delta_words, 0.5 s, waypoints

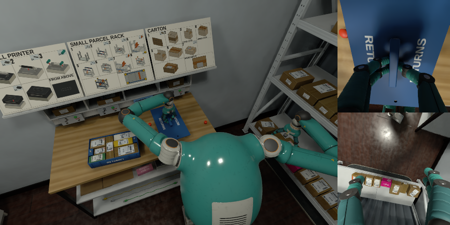R 717 1013 648, 0 100 0, -59 0 80, 126, tips 0 -75 146, 12 74 147, -12 74 147. L -31 1016 843, -2 100 -1, 94 2 34, 12, tips 0 15 145, 12 -14 146, -12 -14 146. Base. Camera 1084, -2 74 67, 100 3 0

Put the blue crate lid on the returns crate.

R right 0i500500500m500500500 L left 44 up 56 near 50 ccw 19 close 12t500474486i500520491m500521491
